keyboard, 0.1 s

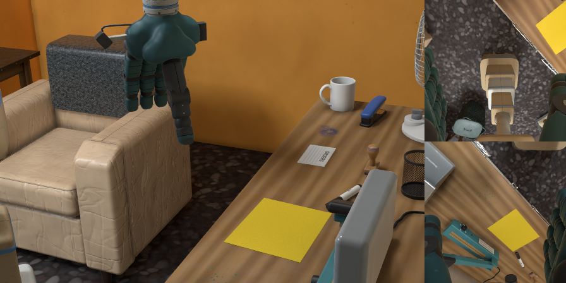R -94 428 1104, 0 100 0, -36 0 93, 156, tips 0 -96 181, 43 93 184, 14 93 184, -14 93 184, -43 93 184. L -11 271 1627, 1 100 0, 36 0 -93, 156, tips 0 97 180, 43 -93 183, 14 -93 183, -14 -93 183, -43 -93 183. Camera 795, -1 40 91, 100 3 0

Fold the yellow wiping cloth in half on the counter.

R> w2
